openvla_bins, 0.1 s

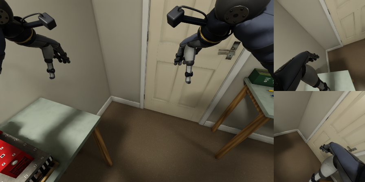R 158 -73 399, 0 76 65, -2 -65 76, 96, tips 15 -12 123, 21 106 124, 4 106 125, -13 107 122, -28 104 102. L -298 -92 446, 0 76 65, 2 65 -76, 96, tips 15 12 123, 21 -106 124, 4 -106 125, -13 -107 122, -28 -104 102. Base. Camera 1375, 0 -76 -66

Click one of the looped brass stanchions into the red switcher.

128 128 128 128 128 128 255 128 128 128 128 128 128 128 128 128 128 128 128 128 128 128 128 128 128 128 128 128 255 128 128 128 128 128 128 128 128 128 128 128 128 128 128 128 128 128 131
